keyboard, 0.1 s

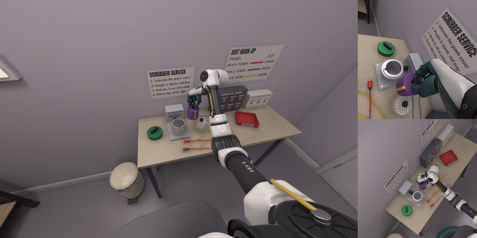R 89 443 574, 0 100 0, -82 0 57, 14, tips 15 32 124, 22 61 125, 3 61 125, -12 55 122, -28 57 109. Base. Camera 658, 0 70 72, 100 0 0

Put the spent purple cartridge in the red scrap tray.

> x14 B -1 -20 0.4
